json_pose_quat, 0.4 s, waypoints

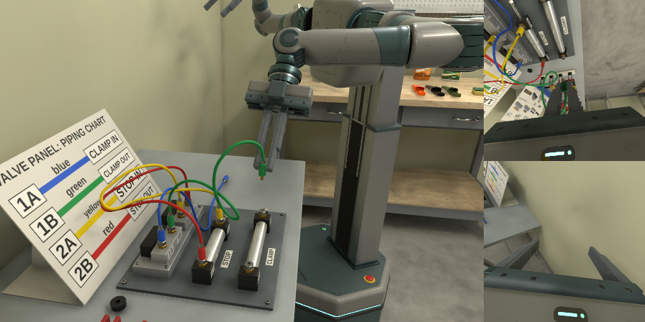R 423 -434 483, 76 14 -64, 30 -94 16, 128. L 599 639 247, 41 51 -75, -82 57 -5, 13. Base. Camera 839 1251 549, -28 -87 -41, -95 30 0
{"right": {"position": [0.423, -0.434, 0.483], "rotation": [0.007, 0.888, 0.174, 0.426], "gripper": 0.128}, "left": {"position": [0.599, 0.639, 0.247], "rotation": [0.322, -0.441, 0.826, 0.139], "gripper": 0.013}, "base": [0.000, 0.000, 0.000]}

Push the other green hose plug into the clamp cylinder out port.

{"right": {"rotation": [0.007, 0.887, 0.174, 0.427]}, "left": {"position": [0.640, 0.689, 0.134], "rotation": [0.337, -0.415, 0.828, 0.169], "gripper": 0.000}}
